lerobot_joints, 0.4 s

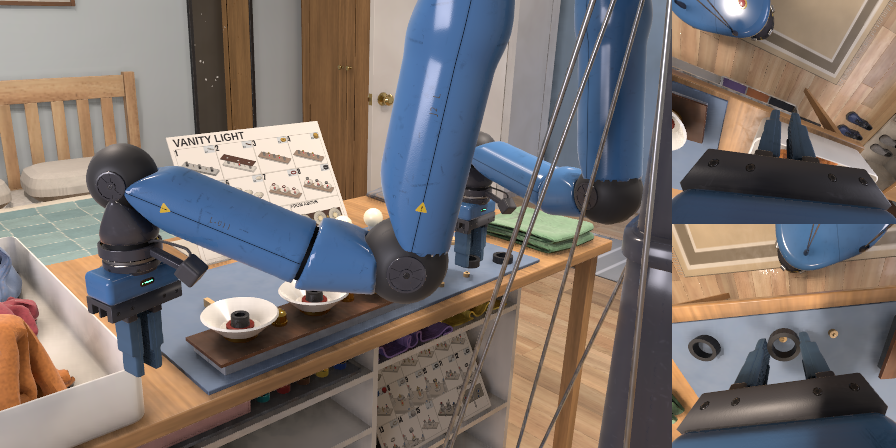R joints 26 -16 114 0 -98 -19, 310 -328 854, 0 0 -100, 13 99 0, 43. L joints 35 2 111 0 -113 -35, 370 420 932, 0 0 -100, 0 100 0, 14. Torso joints 758. Base. Camera -226 811 1319, 58 -75 -31, -79 -61 0
{"right_j1.pos": 25.9, "right_j2.pos": -16.0, "right_j3.pos": 114.1, "right_j4.pos": -0.1, "right_j5.pos": -97.8, "right_j6.pos": -18.6, "right_grip.pos": 46, "left_j1.pos": 35.3, "left_j2.pos": 1.8, "left_j3.pos": 110.9, "left_j4.pos": 0.2, "left_j5.pos": -112.9, "left_j6.pos": -35.5, "left_grip.pos": 15, "t1.pos": 758.1, "forward.pos": 0.0, "left.pos": 0.0, "turn_left.pos": 0.0}

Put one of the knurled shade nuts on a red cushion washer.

{"right_j1.pos": 14.4, "right_j2.pos": -15.9, "right_j3.pos": 123.0, "right_j4.pos": 0.1, "right_j5.pos": -107.1, "right_j6.pos": -39.8, "right_grip.pos": 35, "left_j1.pos": 35.3, "left_j2.pos": 1.8, "left_j3.pos": 110.8, "left_j4.pos": 0.2, "left_j5.pos": -112.8, "left_j6.pos": -35.5, "left_grip.pos": 15, "t1.pos": 758.1, "forward.pos": 0.1, "left.pos": 0.1, "turn_left.pos": 0.0}
